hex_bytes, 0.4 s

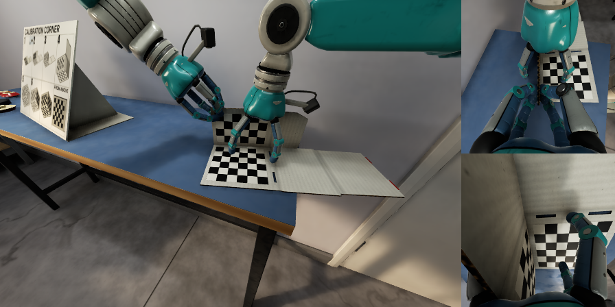R 56 190 314, -11 99 9, -82 -4 -57, 113, tips 0 -63 123, 63 0 123, 0 63 123, -63 0 123. L -29 127 334, 67 74 3, 45 -38 -81, 1, tips 0 8 121, 6 0 123, 0 -6 122, -9 0 122. Base. Head 3 36. Camera 1038, 0 58 81, 100 0 0

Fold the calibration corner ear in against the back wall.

83A7B06AC6BC7217D61C88008008008008008008008008008008008007D57C785D7E67F47E3FFF80081280E800800818800800800800800800800800800800800
